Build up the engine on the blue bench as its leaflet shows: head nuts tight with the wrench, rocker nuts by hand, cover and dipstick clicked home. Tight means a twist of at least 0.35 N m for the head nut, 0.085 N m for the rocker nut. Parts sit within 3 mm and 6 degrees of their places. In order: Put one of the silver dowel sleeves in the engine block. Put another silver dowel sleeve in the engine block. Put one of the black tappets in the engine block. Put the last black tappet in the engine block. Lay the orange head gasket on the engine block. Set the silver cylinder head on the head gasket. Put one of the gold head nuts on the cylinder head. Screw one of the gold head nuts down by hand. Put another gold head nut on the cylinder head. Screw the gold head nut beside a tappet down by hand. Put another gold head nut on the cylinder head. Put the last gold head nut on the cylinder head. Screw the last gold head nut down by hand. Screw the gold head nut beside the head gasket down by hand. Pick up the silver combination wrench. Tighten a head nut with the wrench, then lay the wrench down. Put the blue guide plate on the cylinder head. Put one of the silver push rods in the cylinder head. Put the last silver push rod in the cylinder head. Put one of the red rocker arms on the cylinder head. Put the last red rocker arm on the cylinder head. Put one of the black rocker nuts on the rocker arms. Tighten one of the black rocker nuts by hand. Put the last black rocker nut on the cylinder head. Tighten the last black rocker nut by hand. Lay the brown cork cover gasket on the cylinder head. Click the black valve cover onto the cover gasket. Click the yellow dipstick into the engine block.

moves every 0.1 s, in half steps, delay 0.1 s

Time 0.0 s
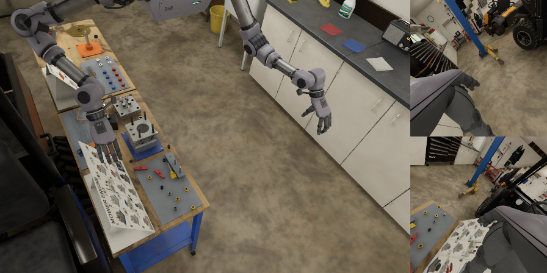C552 R431732407500600500552500415096t515488623i526605624m505606625r484606622l460602603e361649475 L649743465500600500448500585096t515512623i526395624m505394625r484394622l460398603e577692541

hold
L494500511
L487498527
L476500552
L466498573
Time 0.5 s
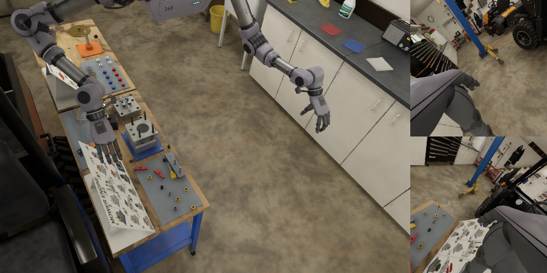C552 R431732407500600500552500415096t515488623i526605624m505606625r484606622l460602603e361649475 L647742469500600500448500585096t515512623i526395624m505394625r484394622l460398603e577693544

L461498586
L460498588
L461498586
L461498586
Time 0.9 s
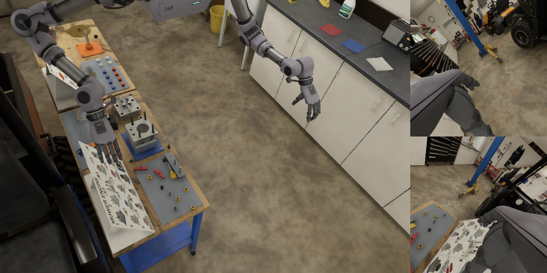C552 R431732407500600500552500415096t515488623i526605624m505606625r484606622l460602603e361649475 L639742486501600500448500585096t515512623i526395624m505394625r484394622l460398603e574696565

L461498586
L462498588
L462498588
L462498588
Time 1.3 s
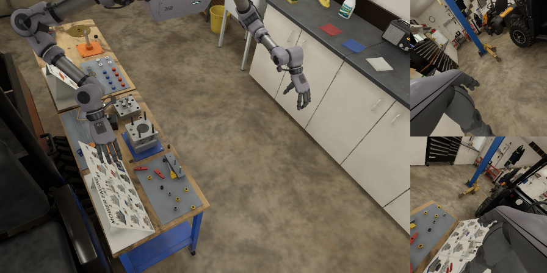C552 R431732407500600500552500415096t515488623i526605624m505606625r484606622l460602603e361649475 L631741504501600500448500585096t515512623i526395624m505394625r484394622l460398603e574689590

L461498586
L461498586
L464498579
L468498570500500500500
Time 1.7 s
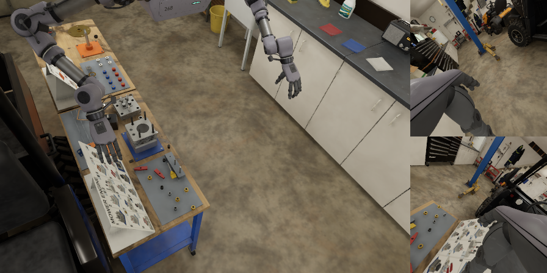C552 R431732407500600500552500415096t515488623i526605624m505606625r484606622l460602603e361649475 L623741522501600500448500585096t515512623i526395624m505394625r484394622l460398603e578670612

L473498557
L478498541
L487500523
L494502509
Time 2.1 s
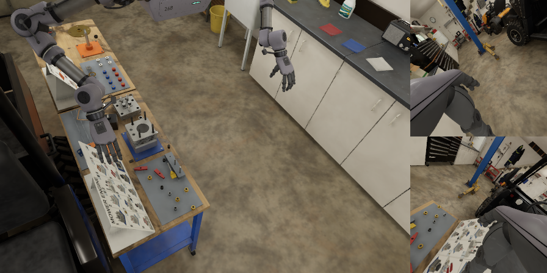C552 R431732407500600500552500415096t515488623i526605624m505606625r484606622l460602603e361649475 L618740532501600500448500585096t515512623i526395624m505394625r484394622l460398603e587648619

hold
L500500502500500502500
hold
hold
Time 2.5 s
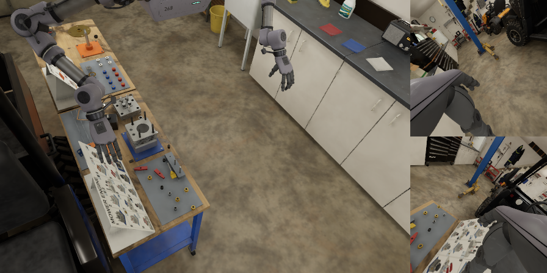C552 R431732407500600500552500415096t515488623i526605624m505606625r484606622l460602603e361649475 L617740533500600500448500585096t515512623i526395624m505394625r484394622l460398603e589645618

L500500498
B500500498
B499501494
B498502487
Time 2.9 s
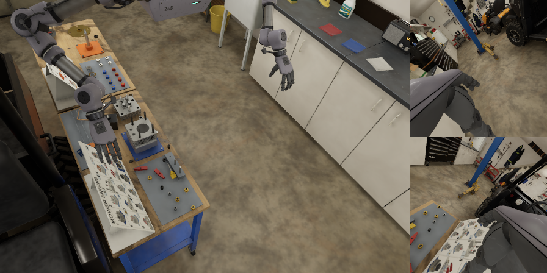C552 R431732407500600500552500414096t515488623i526605624m505606625r484606622l460602603e361649475 L617740533500600500448500586096t515512623i526395624m505394625r484394622l460398603e590644618

B496503481
B495504474
B494505467
B494506461
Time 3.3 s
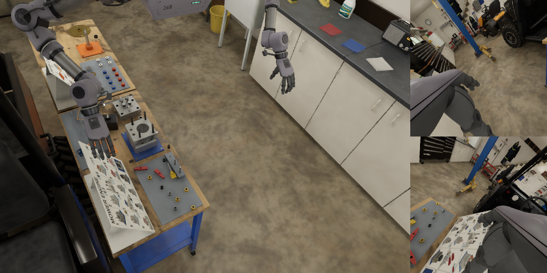C552 R423732413500600500546500411096t515488623i526605624m505606625r484606622l460602603e358649483 L617740526500600500454500589096t515512623i526395624m505394625r484394622l460398603e594644614

B493507456
B491508450
B490509444
B489510438
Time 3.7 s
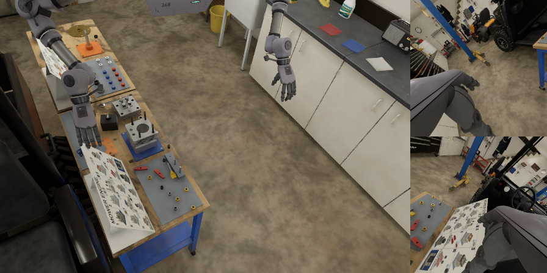C552 R408732426500600500534500406096t515488623i526605624m505606625r484606622l460602603e353649503 L615740513500600500466500594096t515512623i526395624m505394625r484394622l460398603e604644603

B489511434
B488511429
B488512426
B487513421
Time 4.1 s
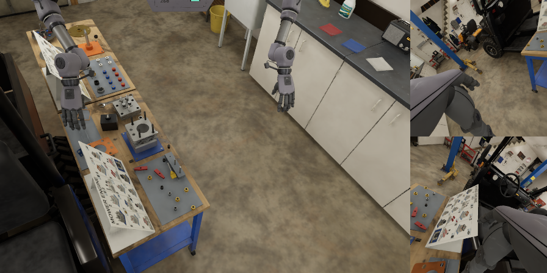C552 R390732448500600500516500401096t515488623i526605624m505606625r484606622l460602603e351649533 L610740494500600500484500599096t515512623i526395624m505394625r484394622l460398603e616644585

B486513418
B486513415
B486514413
B486515412
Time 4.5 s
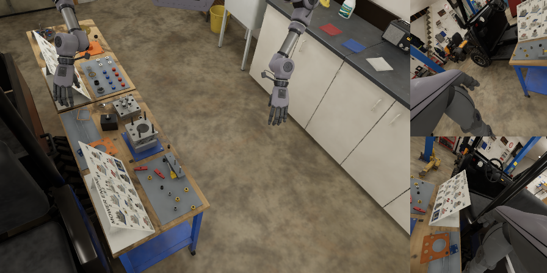C552 R373732480500600500492500400096t515488623i526605624m505606625r484606622l460602603e355649571 L598740472500600500508500600096t515512623i526395624m505394625r484394622l460398603e625644560

B485515411
B485514412
B485515410
B485515412
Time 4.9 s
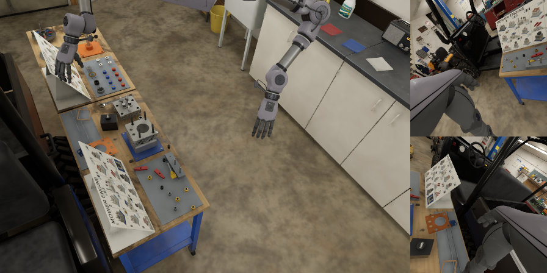C552 R365732517500600500467500406096t515488623i526605624m505606625r484606622l460602603e371649610 L580740453500600500533500594096t515512623i526395624m505394625r484394622l460398603e629644531

B485515410
B485514411
B486513416
B487514416
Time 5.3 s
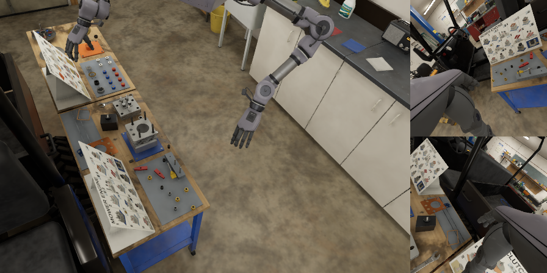C552 R366732555500600500444500417096t515488623i526605624m505606625r484606622l460602603e395649643 L558740438500600500556500583096t515512623i526395624m505394625r484394622l460398603e625644502

B487513419
B487513423
B487512427
B488511431
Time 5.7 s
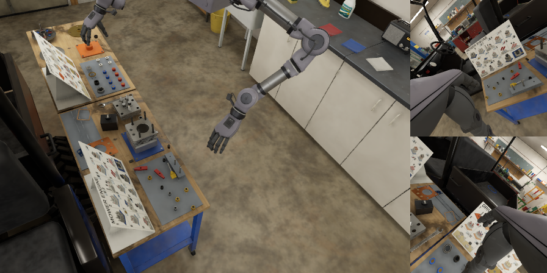C552 R376732588500600500427500432096t515488623i526605624m505606625r484606622l460602603e425649668 L536740431500600500573500568096t515512623i526395624m505394625r484394622l460398603e615644477

B489510435
B490509439
B491509446
B492508451
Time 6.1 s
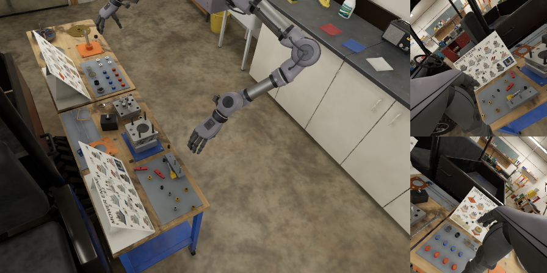C552 R388732613500600500415500447096t515488623i526605624m505606625r484606622l460602603e452649683 L517740428500600500585500553096t515512623i526395624m505394625r484394622l460398603e603644459

B493507457
B494506462
B494505468
B495503475
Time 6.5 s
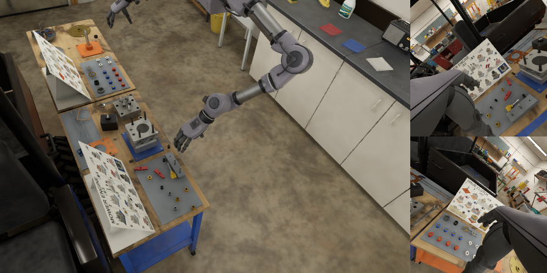C552 R399732627500600500410500457096t515488623i526605624m505606625r484606622l460602603e472649689 L504740429500600500590500543096t515512623i526395624m505394625r484394622l460398603e593644447

B497502482
B498502489
B499501495
hold
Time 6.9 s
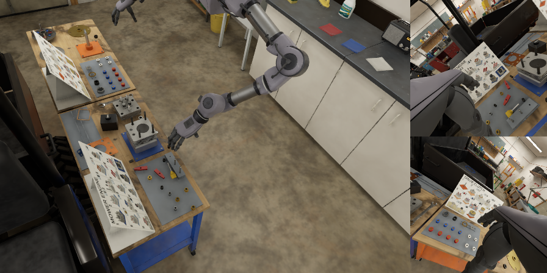C552 R404732632500600500408500462096t515488623i526605624m505606625r484606622l460602603e481649691 L500740429500600500592500538096t515512623i526395624m505394625r484394622l460398603e588644443

hold
hold
hold
hold
R500504500e500504500 L500504500e500504500
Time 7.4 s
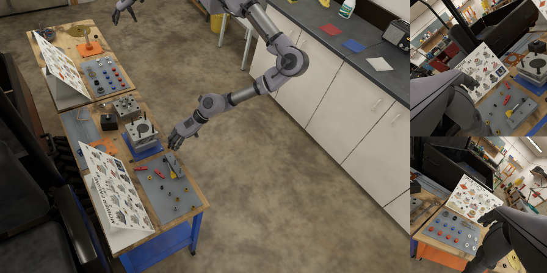C552 R404732633500600500408500462096t515488623i526605624m505606625r484606622l460602603e482649691 L500740429500600500592500538096t515512623i526395624m505394625r484394622l460398603e588644443

R500514500e500514500 L500514500e500514500
R500530500e500528500 L500530500e500528500
R500544500e507554496 L500544500e506556511
R500556500e526584488 L500556500e517586533
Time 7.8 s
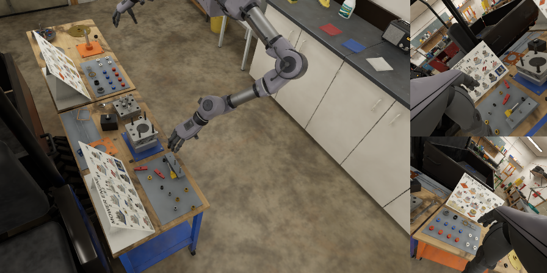C552 R404736633500600500408500462096t515488623i526605624m505606625r484606622l460602603e482652691 L500744429500600500592500538096t515512623i526395624m505394625r484394622l460398603e588647443

R500554500e524580487 L498554502e517584531
R500546498e509558494 L498548502e505560513
R498540498e498542500 L498542498e500542498
R500542500e498540500 L500542498e499538496
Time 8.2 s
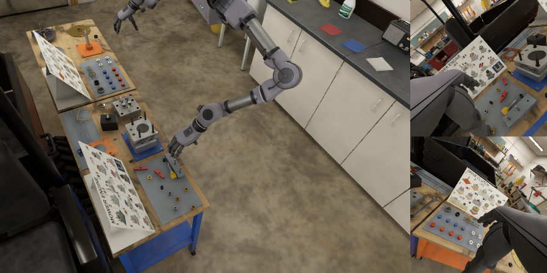C552 R404747633500600500408500462096t515488623i526605624m505606625r484606622l460602603e485666690 L499755429500600500592500538096t515512623i526395624m505394625r484394622l460398603e590662448

R500544502e498542500 L500542500e500540498
R500540500e498538500 L500540500e500538498
R500534498e485520507 L500536500e492520481
R500520498e472492514 L500520500e480490465
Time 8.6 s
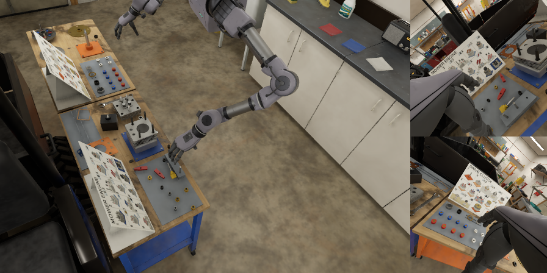C552 R404756633500600500408500462096t515488623i526605624m505606625r484606622l460602603e485675690 L500764429500600500592500538096t515512623i526395624m505394625r484394622l460398603e590670448

hold
L500500500
hold
hold
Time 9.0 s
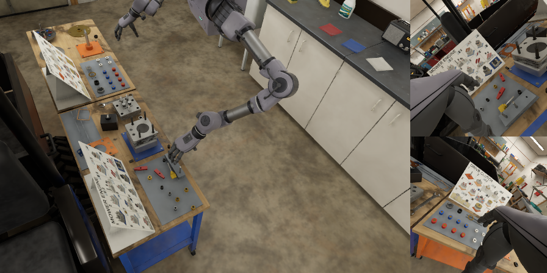C552 R404757632500600500408500462096t515488623i526605624m505606625r484606622l460602603e482674691 L500765429500600500592500538096t515512623i526395624m505394625r484394622l460398603e588669443

hold
hold
Lr501511501l500502501
Lr504542494l505524507
Lr505563467l511553495
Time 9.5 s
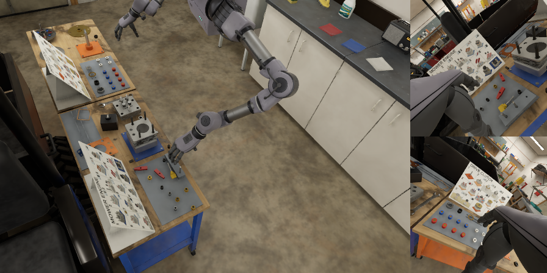C552 R404757632500600500408500462096t515488623i526605624m505606625r484606622l460602603e482674691 L500765429500600500592500538096t515512623i526395624m505394625r484396622l460398603e588669443

Lr504551447l512561467
Lr501523457l507539453
Lr500504479l502511465
Lr500501493l499498485
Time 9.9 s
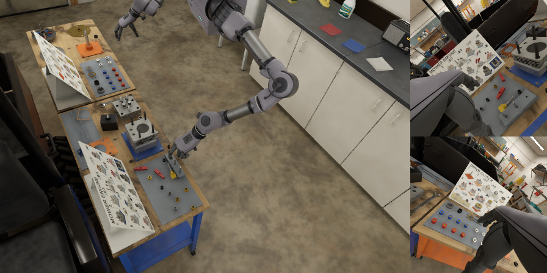C552 R404757632500600500408500462096t515488623i526605624m505606625r484606622l460602603e482674691 L500765429500600500592500538096t515512623i526395624m505394625r489460575l474464577e588669443

Lr500500495l500499494
L498502490500496500500t500496501i500503501m500504500
L494508483500490500500t500493501i499507501m500507500r500499498
L490516473500480500500t500490501i499510501m500510500
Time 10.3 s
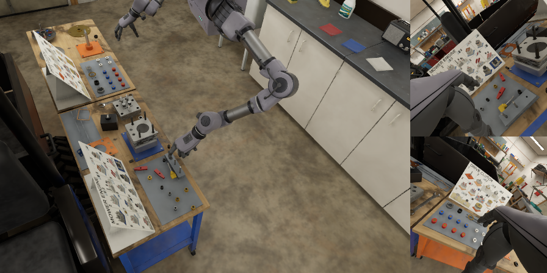C552 R404757632500600500408500462096t515488623i526605624m505606625r484606622l460602603e482674691 L499765429500600500592500539096t515511623i526395625m505395625r489460567l473463560e588670444

R500500502 L487522466500474500500t500490500i499510500m500511500
L485524458498470500500t500490500i499510500m500511500
L484526454498468500500t500490500i499510500m500511500
L485526456500468500500t500489500i499510500m500511500
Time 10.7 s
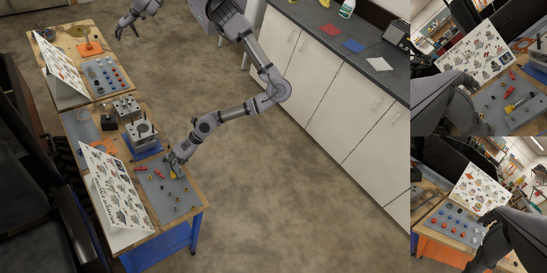C552 R404757633500600500408500462096t515488623i526605624m505606625r484606622l460602603e482674691 L497769422500600500584500554076t515499624i525408626m505408625r489460566l473463560e589686454

L484526454500468500500t500488500i499510500m500511500
L484524454498466498500t500488500i499511500m500511500
L484524452498466498500t500496500i500501500m500502500
L484524452498468500500t501485498i500507499m500507498r500500497l500500498
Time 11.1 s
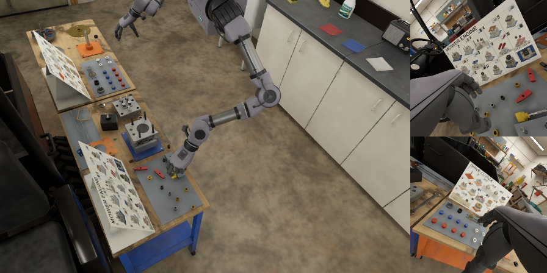C552 R404757633500600500408500462096t515488623i526605624m505606625r484606622l460602603e482674691 L493775411500600501567499574045t515484624i523423626m505423625r489460566l473463560e580704463

L486524452498468500500t500501500i500503500m500502500r500500499l500499500
L487524458498470500500t500499500r500500501
L486522462498472500500t500493499i500505499m500504500r500500501l500499500
L489518470498478498500t500501500i500500499m500500501r500500501l500501500
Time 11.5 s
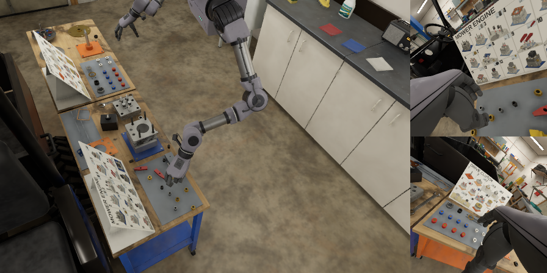C552 R404757633500600500408500462096t515488623i526605624m505606625r484606622l460602603e482674691 L491780403500600501552500586039t515480624i523426626m505426625r489460565l473462559e572711465

L491512477500484498500i500499500m500499500l500501500
L495506487500490500500
Lm500499500
hold
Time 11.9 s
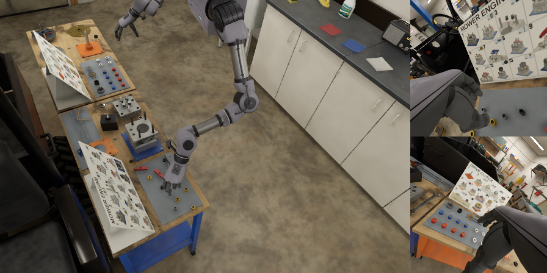C552 R404757633500600500408500462096t515488623i526605624m505606625r484606622l460602603e482674691 L489783398500600501541499591039t515480624i523426625m505426625r489460566l473463559e564715466

hold
L500502500
L500508500500506500500t500497501i500504500m500504500
L498516500500514500500t500496500i500502500m500502500
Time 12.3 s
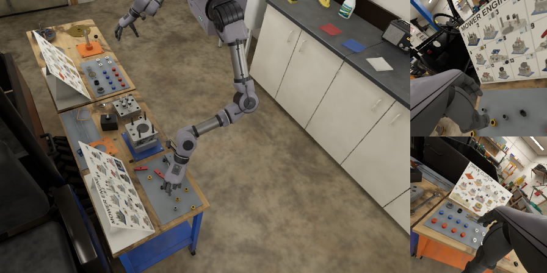C552 R404757633500600500408500462096t515488623i526605624m505606625r484606622l460602603e482674691 L489783398500600500541500591040t515481624i523426625m505425625r489460566l473463559e564715466

L499526504500524500500t501486498i499507499m500507498r500500498l500499498
L497534507498532500500t500498500i500501500m500502500r500500501l500499500
L497538507498534500500t500495499i500503499m500503499r500500499
L495538505500534500500t499505501i500498500m500499501r500500501l500500501
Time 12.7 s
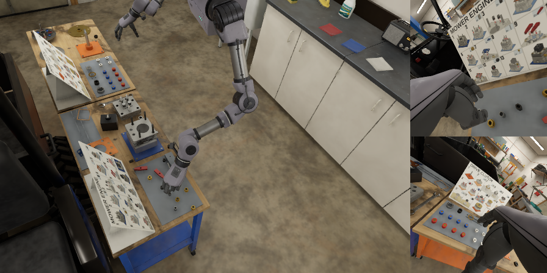C552 R404757633500600500408500462096t515488623i526605624m505606625r484606622l460602603e482674691 L488789399500600500557500582027t516473624i522431625m505431625r489460566l473462559e564715467

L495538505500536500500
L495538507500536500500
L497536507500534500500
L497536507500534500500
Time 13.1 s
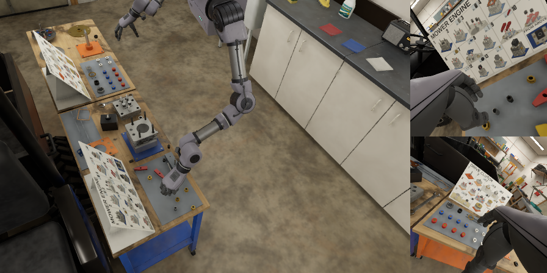C552 R404757633500600500408500462096t515488623i526605624m505606625r484606622l460602603e482674691 L487797400501600500575500566031t515476624i523430625m505430625r489460566l473462559e561716467

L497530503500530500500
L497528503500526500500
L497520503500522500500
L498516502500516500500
